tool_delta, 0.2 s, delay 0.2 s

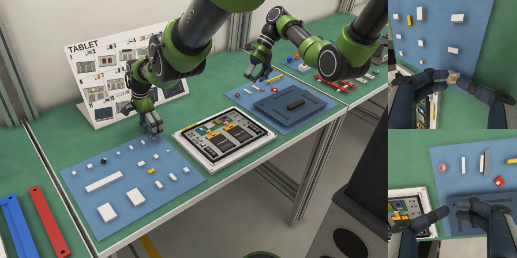R 252 620 1043, 0 100 0, 80 0 60, 8, tips 0 -13 129, 12 12 131, -12 12 131. L -127 712 825, 32 85 -42, -54 53 65, 12, tips 0 15 129, 12 -14 131, -12 -15 131. Base. Camera 722, 1 64 77, 100 -2 0

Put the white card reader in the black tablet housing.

R500500500500500500499t500501500i500500500m500500500 L491479483494500500488t500496498i500503499m500503499 B500500500
